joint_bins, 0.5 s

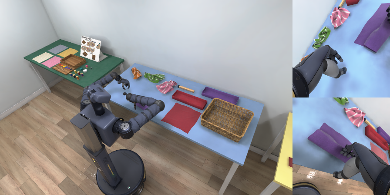R joints 92 17 -98 113 59 -91 107, 463 7 48, -10 2 -99, 98 -15 -10, 68, tips 15 5 125, 21 88 126, 4 88 125, -13 88 122, -28 90 109. L joints 65 53 -52 100 73 -78 9, 571 249 102, -7 4 -100, -85 51 8, 10, tips 15 -29 124, 15 -65 125, 6 -43 74, -10 -40 66, -21 -39 59. Torso joints 581. Base. Camera -409 -896 1336, 54 49 -69, 59 -80 -10

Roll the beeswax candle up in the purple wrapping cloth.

127 128 127 127 126 129 128 180 128 128 128 128 128 128 128 128 128 128 128 128 128 128 128 128 128 128 128 128 128 128 28 128 128 128 128 128 128 128 128 128 128 128 128 128 128 128 128 128 128 128
